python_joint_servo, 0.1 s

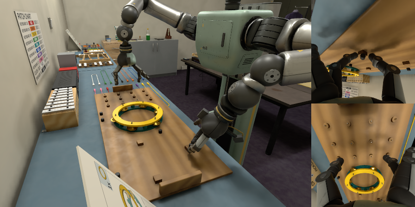R joints 122 35 -121 110 -71 20 -14, 506 -191 938, 0 0 -100, -100 9 0, 100, tips 0 -60 145, 23 100 131, 0 58 147, -23 103 129. L joints 112 87 -123 128 -51 0 -11, 446 303 854, 31 -39 -87, 76 65 -2, 26, tips 0 23 145, 23 -102 129, 0 -21 146, -23 -102 129. Torso joints 661. Base. Camera 769 685 1239, -39 -81 -43, -90 44 0
right.servo_j([2.131, 0.612, -2.111, 1.917, -1.231, 0.356, -0.240])
right.gripper.move(0.100)
right.move_thumb(0.000, -0.060, 0.145)
right.move_index(0.023, 0.100, 0.131)
right.move_middle(0.000, 0.058, 0.147)
right.move_ring(-0.023, 0.103, 0.129)
left.servo_j([1.950, 1.516, -2.150, 2.231, -0.890, 0.005, -0.186])
left.gripper.move(0.026)
left.move_thumb(0.000, 0.023, 0.145)
left.move_index(0.023, -0.102, 0.129)
left.move_middle(0.000, -0.021, 0.146)
left.move_ring(-0.023, -0.102, 0.129)
torso.move(0.661)
base.move(0.000, 0.000, 0.000)

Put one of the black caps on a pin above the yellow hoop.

right.gripper.move(0.101)
right.move_index(0.023, 0.103, 0.128)
left.gripper.move(0.020)
left.move_thumb(0.000, 0.019, 0.145)
left.move_middle(0.000, -0.017, 0.146)
left.move_ring(-0.023, -0.102, 0.130)
